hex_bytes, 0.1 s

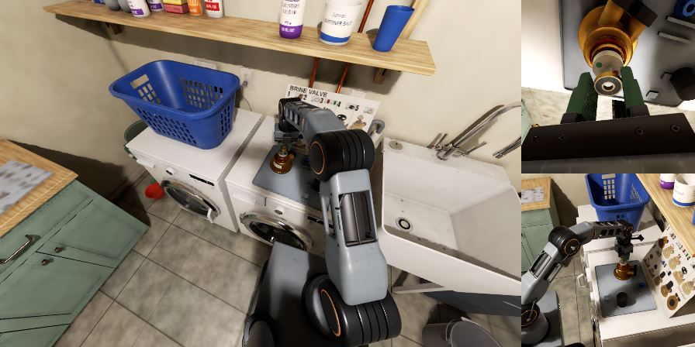R 104 555 552, 0 100 0, 100 0 -1, 31. Base. Camera 698, 0 81 58, 100 0 0

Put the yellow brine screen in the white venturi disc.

800800819800800800B4E800800800
